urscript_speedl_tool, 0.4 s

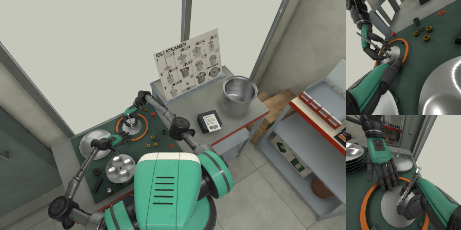R -262 1215 707, 5 93 -36, -99 0 -12, 27, tips 15 26 124, 23 67 125, 6 68 125, -10 40 66, -22 39 60. L -326 1242 556, -3 100 -6, -49 -7 -87, 27, tips 56 -104 74, 26 -141 101, 5 -152 104, -17 -145 98, -39 -120 88. Base. Camera 1252, 0 84 54, 100 0 0

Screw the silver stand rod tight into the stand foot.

speedl(in_tool([0.001, -0.001, 0.000, 0.00, 0.00, 0.00]), a=5) # right
rq_move(183) # right
set_thumb([0.000, 0.000, 0.000]) # right
set_index([0.000, 0.000, 0.000]) # right
set_middle([0.000, 0.000, 0.000]) # right
set_ring([0.000, 0.000, 0.000]) # right
set_little([0.000, 0.000, 0.000]) # right
speedl(in_tool([0.000, 0.000, 0.000, 0.00, 0.00, 0.00]), a=5) # left
rq_move(187) # left
set_thumb([0.000, 0.000, 0.000]) # left
set_index([0.000, 0.000, 0.000]) # left
set_middle([0.000, -0.001, -0.004]) # left
set_ring([0.000, 0.000, 0.000]) # left
set_little([0.000, 0.000, 0.000]) # left
set_base([0.000, 0.000, 0.000])
